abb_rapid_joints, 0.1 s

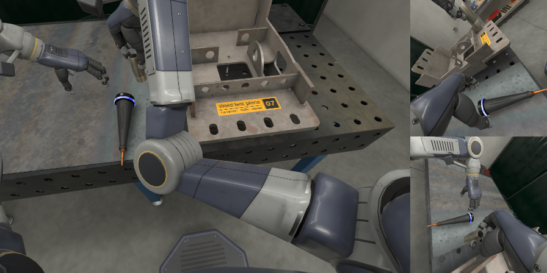R joints -52 81 35 75 -29 -109 -32, 518 93 373, 0 0 -100, 71 70 0, 10, tips 16 30 124, 16 65 125, 6 45 63, -10 43 56, -22 42 51. L joints 39 76 -45 53 84 -96 -71, 604 280 247, 11 1 -99, -23 97 -1, 83, tips 15 2 125, 21 -96 125, 4 -96 125, -12 -96 122, -28 -97 106. Torso joints 643. Head -9 56. Camera 105 -8 641, 55 -9 -83, -15 -99 0
T_ROB_R: MoveAbsJ [-51.8,81.3,34.8,74.7,-28.8,-108.9,-31.7], vmax, fine, tool0;
T_ROB_R: g_MoveTo 10.1;
T_ROB_R: Set_thumb [16.0,29.7,124.4];
T_ROB_R: Set_index [15.9,64.7,125.3];
T_ROB_R: Set_middle [6.4,44.8,62.9];
T_ROB_R: Set_ring [-9.9,43.5,55.5];
T_ROB_R: Set_little [-21.9,42.0,50.5];
T_ROB_L: MoveAbsJ [38.8,75.7,-45.4,52.8,84.2,-96.2,-70.5], vmax, fine, tool0;
T_ROB_L: g_MoveTo 82.8;
T_ROB_L: Set_thumb [15.1,2.0,124.5];
T_ROB_L: Set_index [21.0,-96.1,125.3];
T_ROB_L: Set_middle [4.1,-95.5,125.3];
T_ROB_L: Set_ring [-12.5,-96.5,121.5];
T_ROB_L: Set_little [-27.9,-96.6,106.3];
Set_torso [642.8];
Set_head [-8.8,56.3];

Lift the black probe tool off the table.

T_ROB_R: MoveAbsJ [-51.7,83.1,33.9,74.6,-29.3,-110.8,-31.4], vmax, fine, tool0;
T_ROB_R: g_MoveTo 0.0;
T_ROB_R: Set_thumb [17.6,46.6,119.4];
T_ROB_R: Set_index [17.4,47.9,120.1];
T_ROB_R: Set_middle [6.3,44.8,62.9];
T_ROB_R: Set_ring [-10.0,43.7,55.3];
T_ROB_R: Set_little [-21.5,42.0,50.5];
T_ROB_L: MoveAbsJ [36.3,74.2,-46.1,48.6,83.6,-95.2,-77.5], vmax, fine, tool0;
T_ROB_L: g_MoveTo 83.2;
T_ROB_L: Set_thumb [15.2,2.2,124.8];
T_ROB_L: Set_index [21.0,-96.3,125.3];
T_ROB_L: Set_middle [4.1,-95.7,125.3];
T_ROB_L: Set_ring [-12.5,-96.3,121.6];
T_ROB_L: Set_little [-28.2,-96.6,106.4];
